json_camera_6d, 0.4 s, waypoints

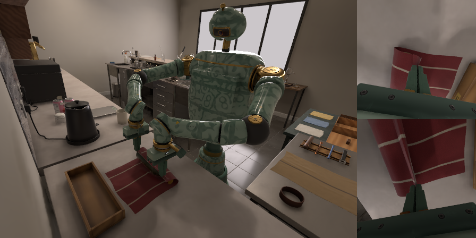R -199 139 798, -6 91 41, -75 23 -62, 2. L -64 212 660, -5 91 42, -75 24 -61, 2. Base. Camera 557, 6 -91 -41
{"right": {"position": [-0.199, 0.139, 0.798], "rotation": [0.653, 0.350, -0.672, -0.755, 0.226, -0.616], "gripper": 0.002}, "left": {"position": [-0.064, 0.212, 0.660], "rotation": [0.654, 0.344, -0.674, -0.755, 0.240, -0.610], "gripper": 0.002}, "base": [0.000, 0.000, 0.000]}

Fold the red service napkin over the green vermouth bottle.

{"right": {"position": [-0.212, 0.162, 0.798], "rotation": [0.653, 0.351, -0.671, -0.754, 0.222, -0.618], "gripper": 0.000}, "left": {"position": [-0.077, 0.237, 0.660], "rotation": [0.657, 0.349, -0.668, -0.751, 0.237, -0.616], "gripper": 0.000}, "base": [0.000, 0.000, -0.001]}
